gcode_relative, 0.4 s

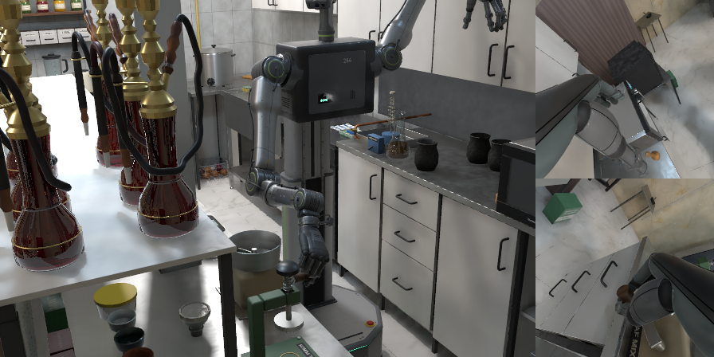R 709 -450 909, 0 -41 -91, 100 0 0, 0, tips 20 47 147, 21 59 148, 7 53 74, -12 51 67, -26 50 60. L 447 406 1588, 0 0 -100, -100 0 0, 114, tips 18 13 147, 25 -124 148, 5 -124 149, -15 -125 145, -33 -123 122. Camera 2056 -1170 1775, -86 39 -33, 42 91 -3

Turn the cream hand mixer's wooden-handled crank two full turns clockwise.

T1 G91 G1 X-21.4 Y0.2 Z43.2
T1 M100 (index) 0.1 -0.5 -1.0
T2 G91 G1 X-1.1 Y-0.5 Z0.4
